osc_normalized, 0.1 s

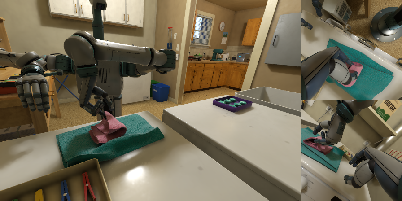R 506 -60 88, 39 26 -88, 73 49 47, 36, tips 15 22 122, 21 73 123, 4 73 123, -13 74 120, -28 75 108. L 482 132 67, -4 71 -70, -21 68 70, 4, tips 15 -32 122, 15 -65 123, 6 -36 87, -8 -32 78, -18 -32 71. Camera 936 249 284, -93 8 -35, 6 100 5

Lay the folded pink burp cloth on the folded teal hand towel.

[0.000, 0.000, 0.000, 0.000, 0.000, 0.000, 0.22, 0.000, 0.000, 0.000, 0.000, 0.000, 0.000, 0.000, 0.000, 0.000, 0.000, 0.000, 0.000, 0.000, 0.000, 0.000, 0.002, -0.004, -0.008, 0.000, 0.000, 0.000, 0.99, 0.000, -0.007, 0.000, 0.000, 0.012, -0.001, 0.000, 0.000, 0.000, 0.000, 0.000, 0.000, 0.000, 0.000, 0.000]
